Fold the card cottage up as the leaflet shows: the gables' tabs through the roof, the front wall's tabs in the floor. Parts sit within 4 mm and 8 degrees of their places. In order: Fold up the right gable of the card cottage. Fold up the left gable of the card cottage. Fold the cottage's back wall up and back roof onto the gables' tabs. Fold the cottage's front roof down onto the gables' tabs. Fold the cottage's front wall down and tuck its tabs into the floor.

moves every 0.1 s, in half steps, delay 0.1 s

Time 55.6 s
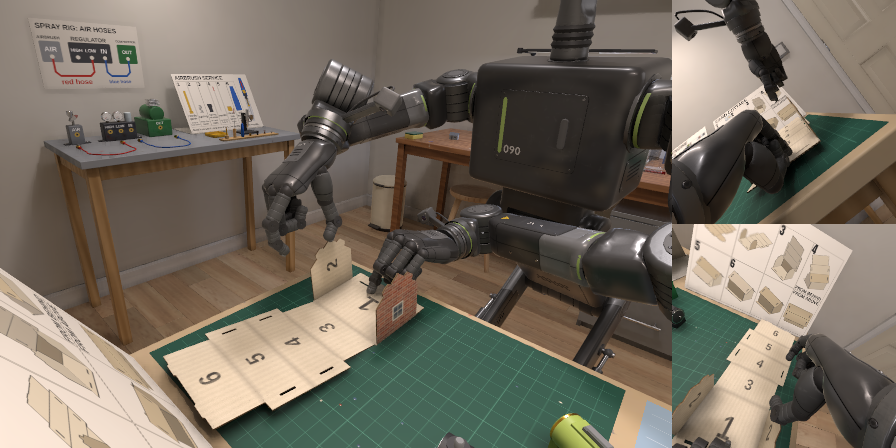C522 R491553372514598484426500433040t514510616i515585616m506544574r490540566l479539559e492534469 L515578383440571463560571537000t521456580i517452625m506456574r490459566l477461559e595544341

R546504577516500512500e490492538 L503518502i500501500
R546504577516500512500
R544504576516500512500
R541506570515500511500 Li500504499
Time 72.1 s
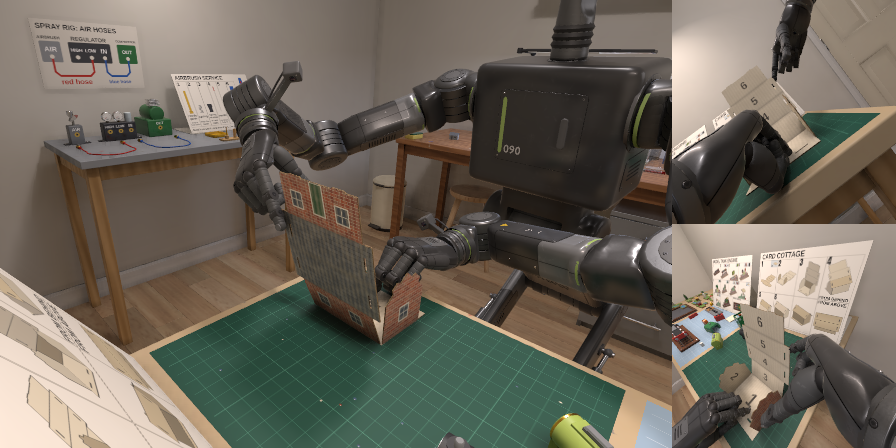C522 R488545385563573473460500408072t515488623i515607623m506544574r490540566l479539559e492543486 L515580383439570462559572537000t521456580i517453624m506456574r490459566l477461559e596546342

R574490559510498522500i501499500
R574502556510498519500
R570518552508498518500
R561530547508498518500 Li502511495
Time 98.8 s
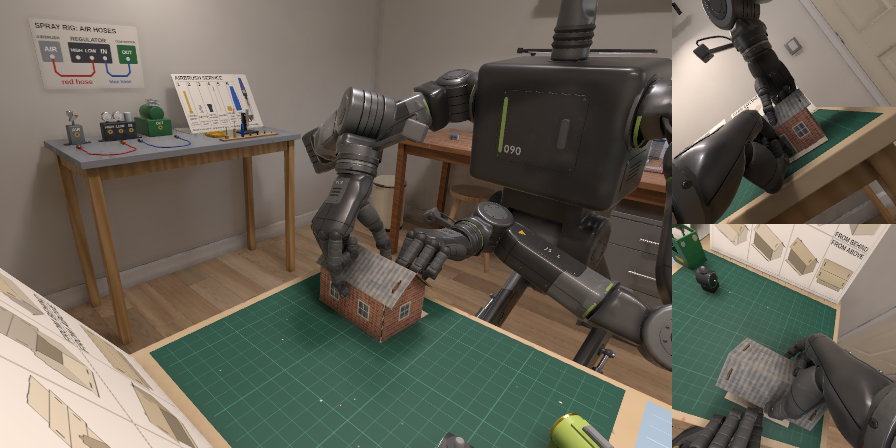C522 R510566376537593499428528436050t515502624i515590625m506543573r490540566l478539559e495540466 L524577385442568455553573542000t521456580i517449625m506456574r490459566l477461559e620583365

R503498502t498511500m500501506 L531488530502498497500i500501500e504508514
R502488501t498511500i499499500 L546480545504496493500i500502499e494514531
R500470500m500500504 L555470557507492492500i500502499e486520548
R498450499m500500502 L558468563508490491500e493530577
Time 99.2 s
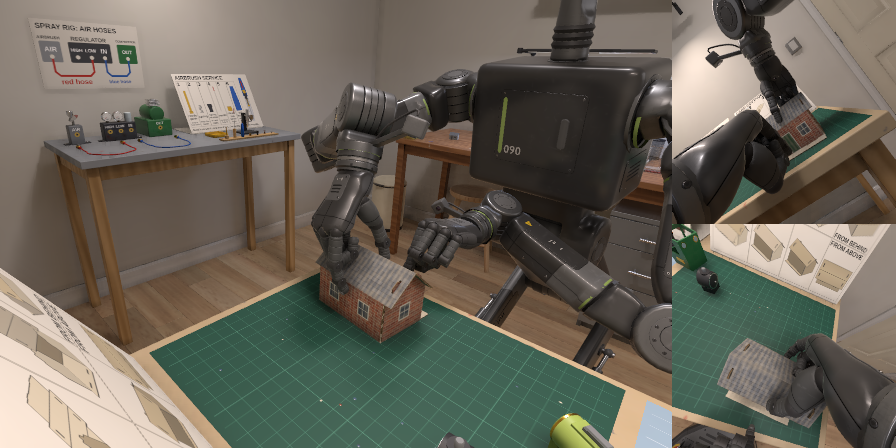C522 R510565376537593499428528436047t514506624i515591625m506544578r490540566l478539559e494539466 L529575391444570455554572544000t521456580i517450625m506456574r490459566l477461559e621584368

R497430505496500502500t500504500i500497501m500500498 L547470550507490492500i500501500e502528580
R496418519493500508500t501500500m500500496 L527484525e506518550
R493422535489500515500t502493500i501500500m500500495
R490436554483502522500t502491500
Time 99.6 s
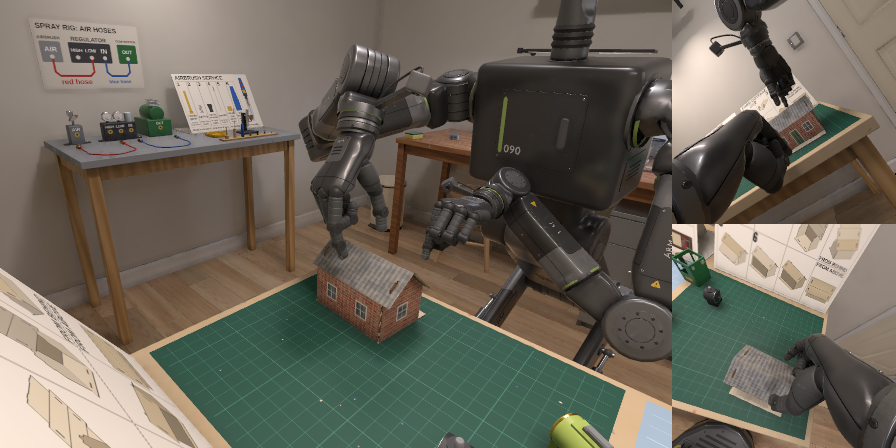C522 R509550379534594496427523436040t514512624i515589626m506544576r490540566l478539559e493533466 L539570400450574455555567550000t521456580i517452625m506456574r490459566l477461559e620589381

R486450568478502526500 L500500500
R487454575477502528500t500496500i500501500
R492466558485502522500e487488566
R497482529493500512500e494490534
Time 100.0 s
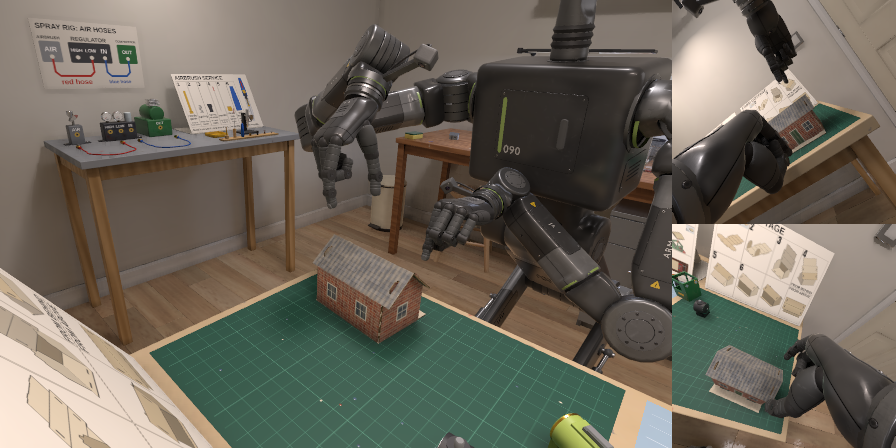C522 R505540392516597481424499435048t515504625i515590625m506544574r490540566l478539559e489531479 L539570400451574455555567550000t521456580i517452624m506456574r490459566l477461559e620590381

hold
hold
R501498498501500498500
hold
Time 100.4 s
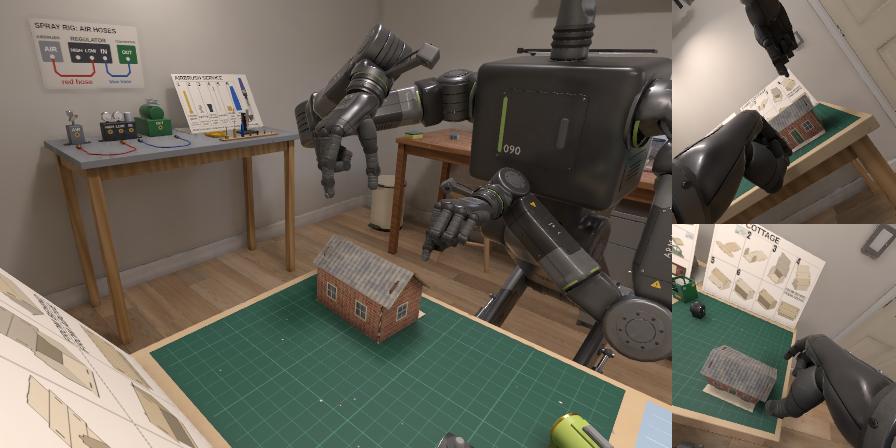C522 R505539393513597479424496435049t515503625i515591626m506544574r490540566l478539559e488530483 L539571400451574455555567550000t521456580i517452624m506456574r490459566l477461559e621589381

hold
hold
hold
hold
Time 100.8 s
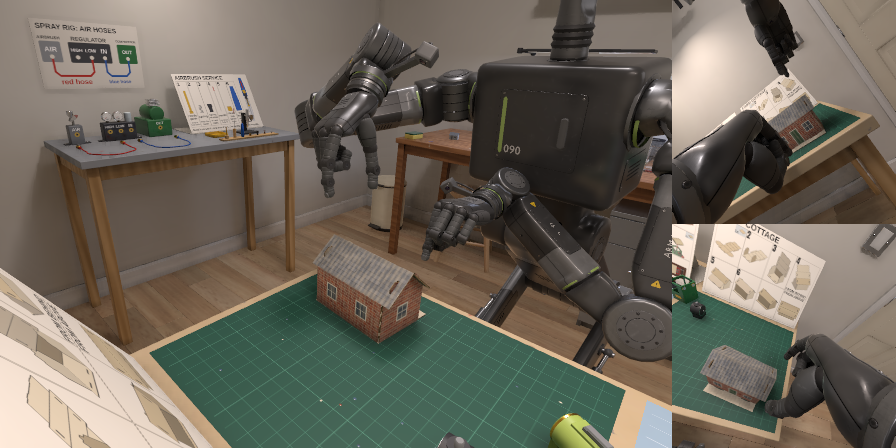C522 R505539393513597480424497435049t515503625i515591626m506544574r490540566l478539559e488530483 L539570400451574455555567550000t521456580i517452624m506456574r490459566l477461559e621589381

hold
hold
hold
hold
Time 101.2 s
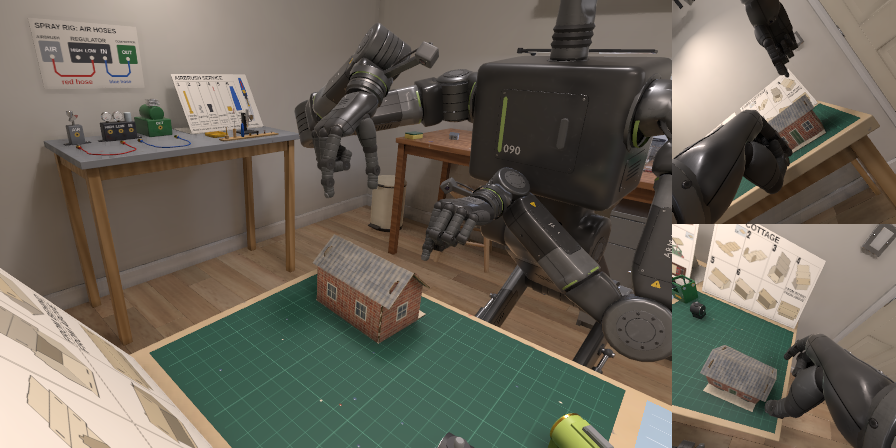C522 R505539393513597480424497435049t515503625i515591626m506544574r490540566l478539559e488530483 L539570400451574455555567550000t521456580i517452624m506456574r490459566l477461559e621589381

hold
hold
hold
hold
hold
hold
hold
hold
hold
hold
R503498499
done
